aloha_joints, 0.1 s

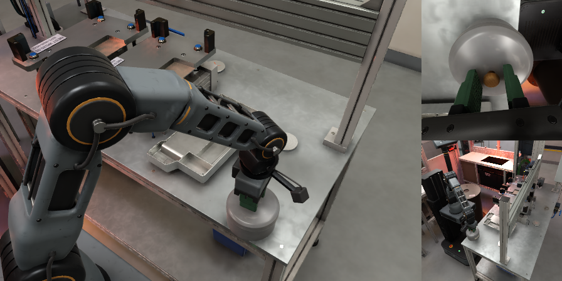R joints 26 20 112 -1 49 -122, 431 -185 89, -2 0 -100, -99 -11 2, 33. Torso joints 455. Camera 0 -375 750, 57 40 -72, 57 -82 0
[0.457, 0.354, 1.949, -0.015, 0.853, -2.127, 0.35, 0.455]

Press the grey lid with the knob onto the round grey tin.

[0.457, 0.353, 1.948, -0.015, 0.855, -2.127, 0.78, 0.455]
